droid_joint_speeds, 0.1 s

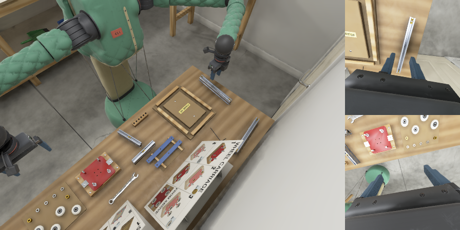R joints -48 85 74 107 95 -116 14, 522 -719 277, 0 0 -100, 0 -100 0, 110. L joints 89 45 -81 112 -88 97 -119, 711 153 137, 0 0 -100, 11 99 0, 40. Torso joints 594. Base. Camera 1018 -549 974, -32 37 -87, 74 67 2

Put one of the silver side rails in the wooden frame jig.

[0.00, 0.00, 0.00, 0.00, 0.00, 0.00, 0.00, 0.00, -0.01, 0.01, -0.01, 0.02, -0.01, -0.01, 0.01, 0.64, 0.001, 0.000, 0.000, 0.00]
